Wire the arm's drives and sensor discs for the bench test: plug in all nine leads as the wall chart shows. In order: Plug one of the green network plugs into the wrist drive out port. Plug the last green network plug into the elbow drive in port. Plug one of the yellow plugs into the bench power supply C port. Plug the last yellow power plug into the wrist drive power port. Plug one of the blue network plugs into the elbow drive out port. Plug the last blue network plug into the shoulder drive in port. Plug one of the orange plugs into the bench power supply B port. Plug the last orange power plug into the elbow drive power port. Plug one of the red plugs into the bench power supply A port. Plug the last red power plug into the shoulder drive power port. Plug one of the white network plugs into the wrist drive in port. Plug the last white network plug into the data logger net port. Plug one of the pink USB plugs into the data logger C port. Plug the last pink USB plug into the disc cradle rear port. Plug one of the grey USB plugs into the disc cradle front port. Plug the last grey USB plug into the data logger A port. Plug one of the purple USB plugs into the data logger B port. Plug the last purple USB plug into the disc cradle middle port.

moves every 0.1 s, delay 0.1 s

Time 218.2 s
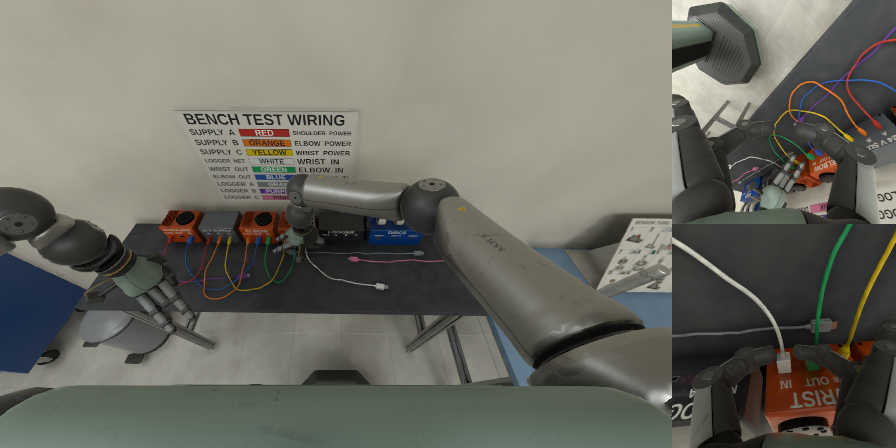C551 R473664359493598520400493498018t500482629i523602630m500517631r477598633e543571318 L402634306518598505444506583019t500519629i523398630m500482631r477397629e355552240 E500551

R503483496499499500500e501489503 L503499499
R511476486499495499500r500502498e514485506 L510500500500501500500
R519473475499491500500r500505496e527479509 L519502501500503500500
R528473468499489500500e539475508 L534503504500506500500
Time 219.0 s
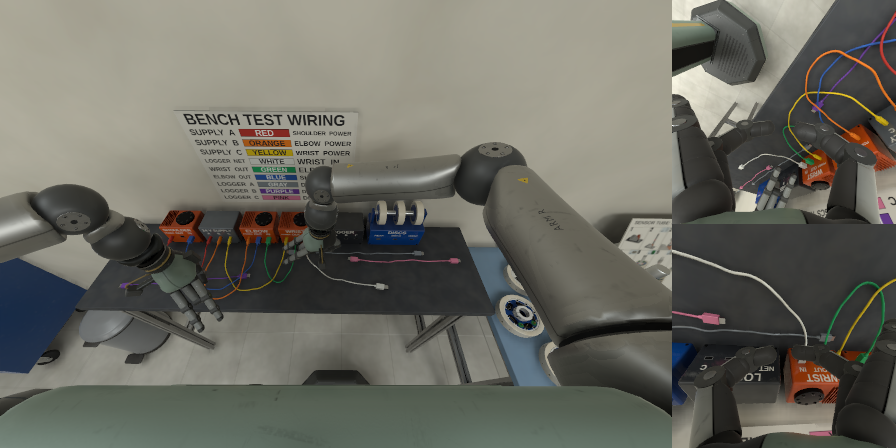C551 R489648343490598517403494478015t500483629i523603629m500516631r477601630e566555322 L421637309518598503454506588019t500519629i523398630m500482631r477397629e358546258 E500551

R552492479499490500500 L554506507500509500500e527489559
R552491480499490500500r500502498 L555506508501509500500e533491559
R554493480499490499500r500503497 L555508506500509500500e537496556
R553492481500491499500 L554506507500509499500
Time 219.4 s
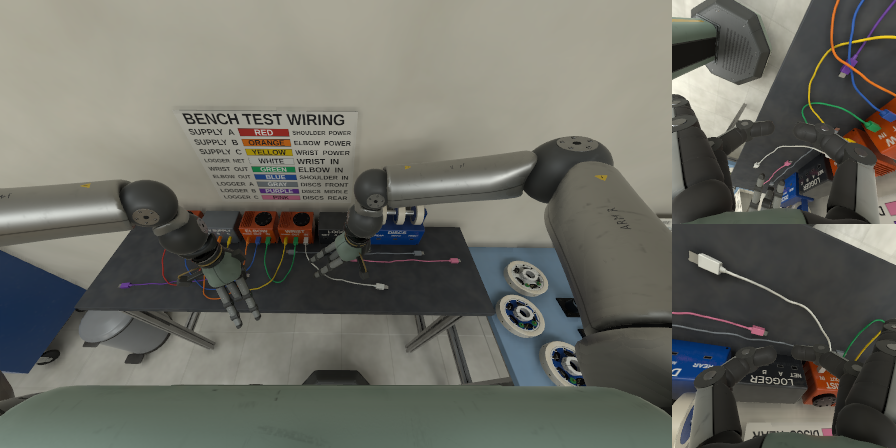C551 R511644334488598514407494463015t500483629i523603629m500516631r477600631e590551317 L444640312518598500466506594019t500519629i523398630m500482631r477397629e369542284 E500551

R552493480500491500500 L554507507500510499500
R552492480499491500500 L554507507501510500500
R552492481499491500500 L554506507501509500500e551502539
R552493481500491500500 L554507507501509499500
